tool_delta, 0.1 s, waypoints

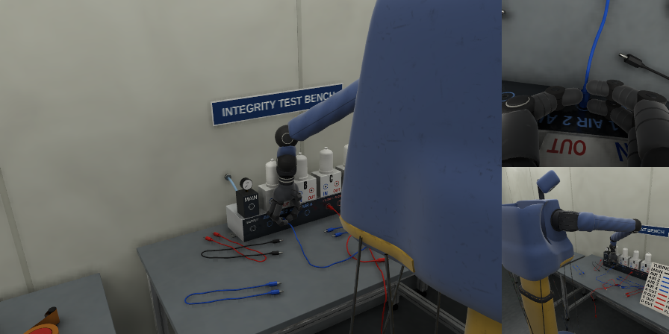R 92 749 1479, -5 100 8, -86 0 -52, 5, tips 0 -15 160, 15 10 160, -15 13 161. Base. Camera 799, -2 32 95, 100 6 0

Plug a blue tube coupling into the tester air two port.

R502501500499502501496t500521486i500485491m500482490 B500500501
